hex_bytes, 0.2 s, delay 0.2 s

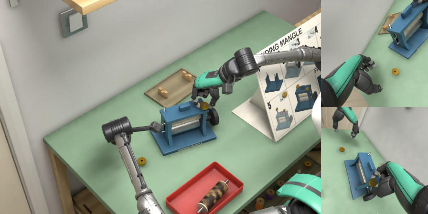R 141 1013 1043, 0 100 0, -91 0 41, 10, tips 8 28 125, 21 62 126, 7 44 69, -10 42 62, -21 40 56. L -104 1065 909, 0 100 0, 14 0 -99, 56, tips 15 -11 124, 21 -82 126, 4 -82 125, -13 -83 121, -28 -85 109. Base. Camera 1967, 0 70 71, 100 -1 0

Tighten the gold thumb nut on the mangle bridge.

800800800800800800E227E676D8277DB88E8238008008008008008008008008008008008008008008006AD800800800800800800800800800800800800800800800800800800
